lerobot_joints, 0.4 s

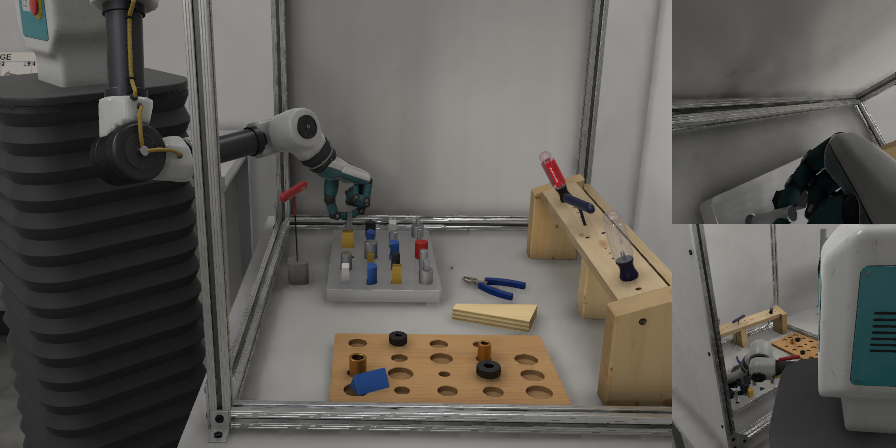R joints -19 17 113 -1 -56 14, 355 -339 837, 3 -16 -99, 100 -9 4, 2, tips 17 32 107, 19 54 108, 7 45 63, -10 43 56, -22 42 51. Torso joints 439. Base. Camera -560 -1462 1315, 58 75 -32, 79 -62 -1
{"j1.pos": -18.9, "j2.pos": 17.3, "j3.pos": 112.8, "j4.pos": -1.4, "j5.pos": -56.1, "j6.pos": 13.9, "grip.pos": 2, "thumb_x.pos": 17.3, "thumb_y.pos": 32.0, "thumb_z.pos": 106.5, "index_x.pos": 18.7, "index_y.pos": 54.1, "index_z.pos": 108.4, "middle_x.pos": 6.8, "middle_y.pos": 44.6, "middle_z.pos": 62.6, "ring_x.pos": -9.9, "ring_y.pos": 43.0, "ring_z.pos": 55.9, "little_x.pos": -21.8, "little_y.pos": 42.4, "little_z.pos": 50.8, "t1.pos": 438.8, "forward.pos": 0.0, "left.pos": 0.0, "turn_left.pos": 0.0}

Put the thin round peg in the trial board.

{"j1.pos": -18.7, "j2.pos": 16.6, "j3.pos": 112.1, "j4.pos": -1.7, "j5.pos": -55.6, "j6.pos": 13.5, "grip.pos": 0, "thumb_x.pos": 16.8, "thumb_y.pos": 33.5, "thumb_z.pos": 105.3, "index_x.pos": 19.8, "index_y.pos": 48.3, "index_z.pos": 105.1, "middle_x.pos": 6.8, "middle_y.pos": 44.6, "middle_z.pos": 62.6, "ring_x.pos": -10.0, "ring_y.pos": 43.2, "ring_z.pos": 55.8, "little_x.pos": -21.5, "little_y.pos": 42.4, "little_z.pos": 50.7, "t1.pos": 438.8, "forward.pos": -0.1, "left.pos": 0.1, "turn_left.pos": 0.0}
